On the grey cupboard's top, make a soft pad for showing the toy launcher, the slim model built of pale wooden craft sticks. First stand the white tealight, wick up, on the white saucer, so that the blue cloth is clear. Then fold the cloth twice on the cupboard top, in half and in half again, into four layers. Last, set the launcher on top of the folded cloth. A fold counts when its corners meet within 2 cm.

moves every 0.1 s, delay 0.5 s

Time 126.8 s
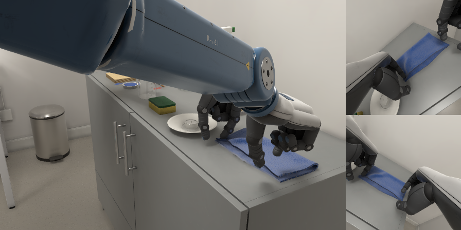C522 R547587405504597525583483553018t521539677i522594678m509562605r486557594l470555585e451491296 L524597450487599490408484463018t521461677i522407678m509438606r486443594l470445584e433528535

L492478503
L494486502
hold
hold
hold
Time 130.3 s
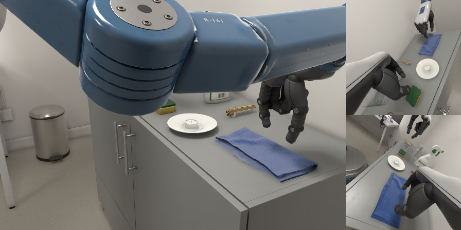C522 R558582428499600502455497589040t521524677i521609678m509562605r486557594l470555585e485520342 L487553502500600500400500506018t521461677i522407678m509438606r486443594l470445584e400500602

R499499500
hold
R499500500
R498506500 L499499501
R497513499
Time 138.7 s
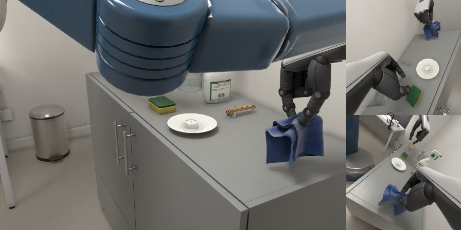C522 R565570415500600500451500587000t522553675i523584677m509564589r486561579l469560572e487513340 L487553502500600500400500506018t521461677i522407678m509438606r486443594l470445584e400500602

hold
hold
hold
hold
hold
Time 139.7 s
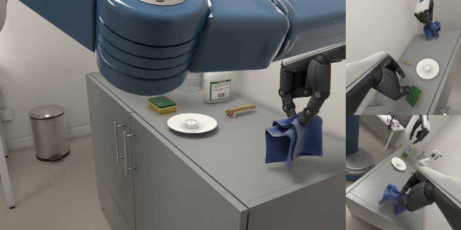C522 R565570415500600500451500587000t522553675i523584677m509564589r486561579l469560572e487513340 L487553502500600500400500506018t521461677i522407678m509438606r486443594l470445584e400500602

hold
hold
hold
R504499491
R510499481
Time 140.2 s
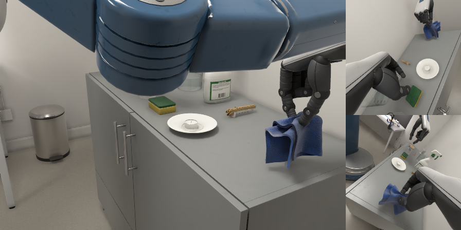C522 R565570415500600500451500587000t522553675i523584677m509564589r486561579l469560572e487513340 L487553502500600500400500506018t521461677i522407678m509438606r486443594l470445584e400500602

R516499469
R519500462e508490505
R522501458e510489507
R522503458e512490511
R520512462e513495517
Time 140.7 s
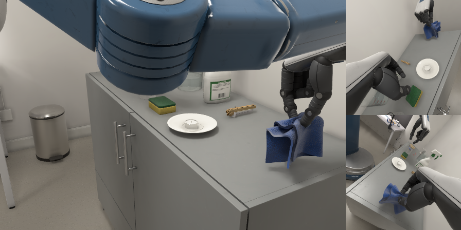C522 R567570412500600500451500587000t522553675i523584677m509564589r486561579l469560572e488512340 L487553502500600500400500506018t521461677i522407678m509438606r486443594l470445584e400500602

R518521467e513497522
R513524474499500499500
R508519483
R500511499496499497500
R491504515493499496500
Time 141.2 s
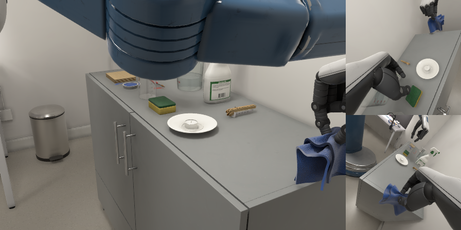C522 R579572392500600501451499587000t522553675i523584677m509564589r486561579l469560572e491508342 L487553502500600500400500506018t521461677i522407678m509438606r486443594l470445584e400501602

R482502529491500495500
R478501534491500495500
R477503537492500495500
R478503538492500495500
R478503537493500495500e497505500
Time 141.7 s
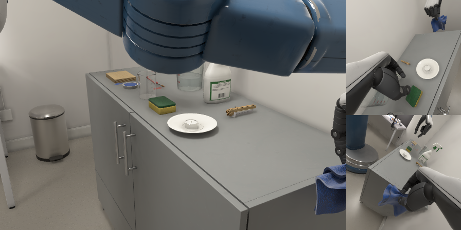C522 R582581386501600498450503587000t522553675i523584677m509564589r486561579l469560572e493509345 L487553502500600500400500506018t521461677i522407678m509438606r486443594l470445584e400501602

R478502537494500496500
R477503535
R478504536
R479504535501500500500
R479504535
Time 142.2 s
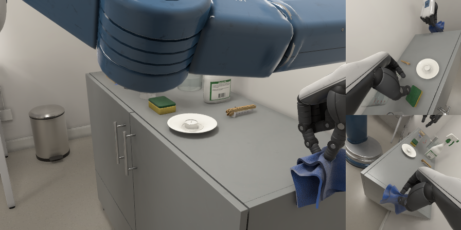C522 R572583403510598482452521585000t522554675i523583677m509564589r486561579l469560572e488512340 L487553502500600500400500506018t521461677i522407678m509438606r486443594l470445584e400501602

R479508534
R480511533
R480514532
R480513531
R484511525
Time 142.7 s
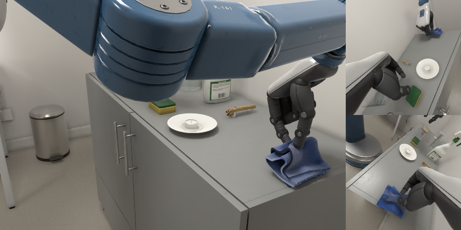C522 R562585420512597479452524584000t522554675i523583677m509564589r486561579l469560572e487516342 L487553502500600500400500506018t521461677i522407678m509438606r486443594l470445584e400500602

R488507519
R493503510
hold
hold
hold
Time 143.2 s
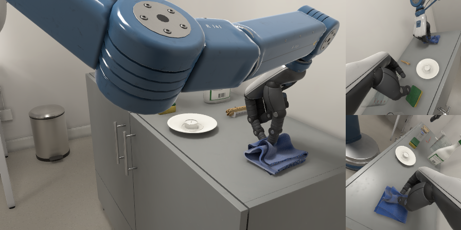C522 R553592436512597479452524584000t522554675i523583677m509564589r486561579l469560572e486522348 L487553502500600500400500506018t521461677i522407678m509438606r486443594l470445584e400500602

hold
R498499502
Rt500503499i500496499m500500503r500499502l501499502
R497498503t500492500i500505500m500499506r500498505l502497507
R497498502t500485501i499511501m500498513r500497511l501497508
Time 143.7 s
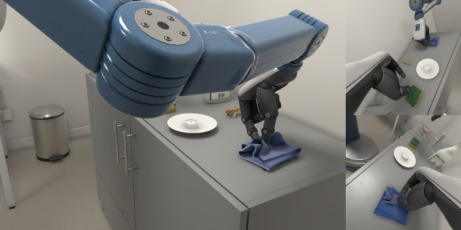C522 R552593438512597480452524585000t522554675i523583677m509564589r486561579l469560572e486523349 L487553502500600500400500506018t521461677i522407678m509438606r486443594l470445584e400500601

R497498503t500485501i499511501m500499508r500498507
hold
R498499503t499497500m500500503r500500503l500500502
R497499503m500500503l500500502
R497498503m500500503r500500503l500500502
R497497502m500500503r500500502l500500502
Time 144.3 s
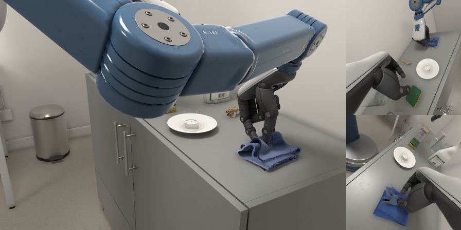C522 R552593439512597480452524585012t522543676i522592677m509562599r486557588l470556579e486524349 L487553502500600500400500506018t521461677i522407678m509438606r486443594l470445584e400500601

Rt500503500i500497499l501499502
R498496502t501506499i501494499m500501500r500500499l501499500
R498490503t500503500i500497500m500500499r500500499
R497482504t500496500i499503500m500500501r500500501l501500500
R495473506503500502500t500492501i499507501l500500501e506492501
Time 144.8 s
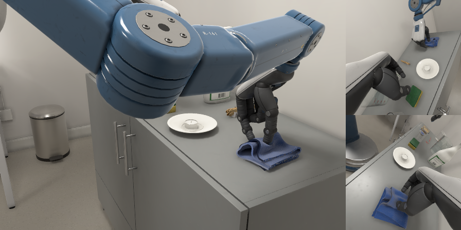C522 R551593440512597480452524585020t521538676i522596678m509561604r486557593l469556583e486524350 L487553502500600500400500506018t521461677i522407678m509438606r486443594l470445584e400500601

R495468507506500504500t500493501
R495469507509500505500i500504500l500500501
R496477505508500505500
R497487502505500504500t500499500
R499495501502500502500
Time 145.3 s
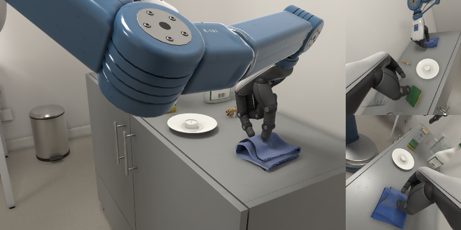C522 R550588442512597481452522585020t521537676i522596678m509562605r486557594l470555584e487522349 L487553502500600500400500506018t521461677i522407678m509438606r486443594l470445584e400500601

hold
hold
hold
R493502499496500498500
R487507498492500495500
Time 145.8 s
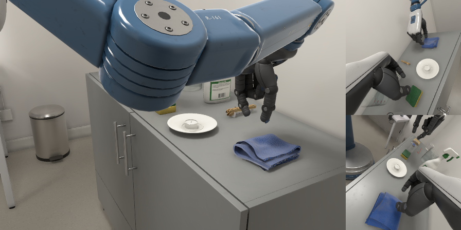C522 R549578444506599491451510586026t521533677i522600678m509562605r486557594l470555585e488521348 L487553502500600500400500506018t521461677i522407678m509438606r486443594l470445584e400501601

R482511498489500493500
R481513497488500492500
R483517496489500494500
R487520494492500496500
R493520494496500498500
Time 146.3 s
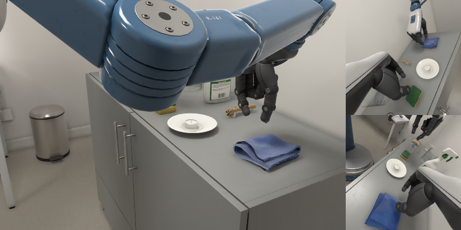C522 R547579444507599488451514586026t521533677i522600678m509562605r486557594l470555585e487521347 L487553502500600500400500506018t521461677i522407678m509438606r486443594l470445584e400501602

R497516494
R500507495
R501499494
R502495494
R502495494
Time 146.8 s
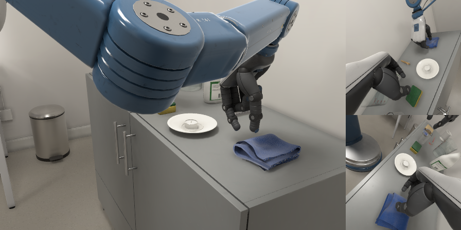C522 R541588441517594471454533582026t521533677i522600678m509562605r486557594l470555585e486522346 L487553502500600500400500506018t521461677i522407678m509438606r486443594l470445584e400501601

R502495494
R502495494
R502495494
R502495495
hold
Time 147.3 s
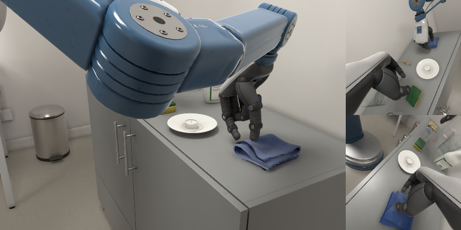C522 R542591438517594471454533582026t521533677i522600678m509562605r486557594l470555585e485521344 L487553502500600500400500506018t521461677i522407678m509438606r486443594l470445584e400501602

hold
hold
R495499505
R492501510
R490506514
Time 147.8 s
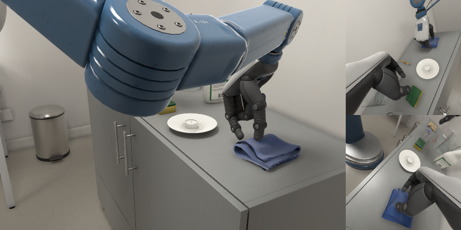C522 R543589435517594471454533582026t521533677i522600678m509562605r486557594l470555585e485520343 L487553502500600500400500506018t521461677i522407678m509438606r486443594l470445584e400501602

R491510512
R494512507
R497511502
R499507499500500499500
R500503497
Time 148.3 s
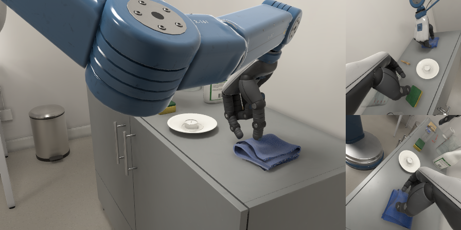C522 R542589437517594471454533582026t521533677i522600678m509562605r486557594l470555585e485522344 L487553502500600500400500506018t521461677i522407678m509438606r486443594l470445584e400501601

R501499495
R502498494
R502496494
R502495494
R501496496
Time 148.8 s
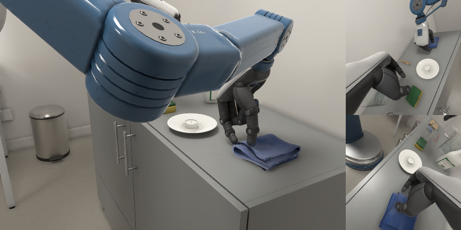C522 R540595440517594471454534582026t521533677i522600678m509562605r486557594l470555585e484524345 L487553502500600500400500506018t521461677i522407678m509438606r486443594l470445584e400501601

hold
hold
R499490501
R499481500
R503475494503500501500
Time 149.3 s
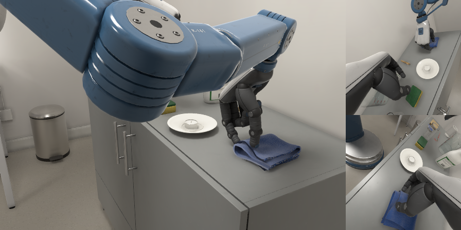C522 R542594437517594471454534582026t521533677i522600678m509562605r486557594l470555585e484522344 L487553502500600500400500506018t521461677i522407678m509438606r486443594l470445584e400501602

R506477487505500503500
R511483478508500505500
R514491472510500506500
R515500469510500506500
R514507470509500506500
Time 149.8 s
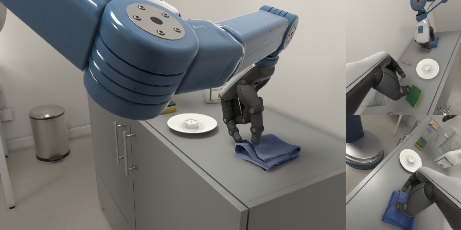C522 R542590436518594471454534582026t521533677i522600678m509562605r486557594l470555585e484520342 L487553502500600500400500506018t521461677i522407678m509438606r486443594l470445584e400501601

R513511473507500505500
R512514475506500503500
R508514482503501502500
R503515489
R500510496
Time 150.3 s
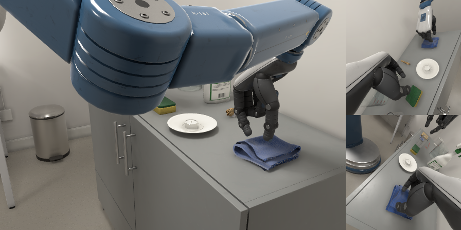C522 R548586424508599487451515586026t521533677i522600678m509562605r486557594l470555585e481517334 L487553502500600500400500506018t521461677i522407678m509438606r486443594l470445584e400501602

R500505499
R501501499
R501500498
R502499496
R503498496
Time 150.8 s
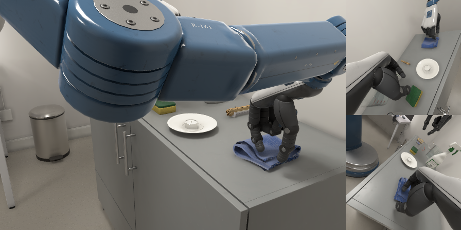C522 R552593416504600493451508587026t521533677i522600678m509562605r486557594l470555585e479519334 L487553502500600500400500506018t521461677i522407678m509438606r486443594l470445584e400501602

R503498497
R502498498
hold
hold
hold
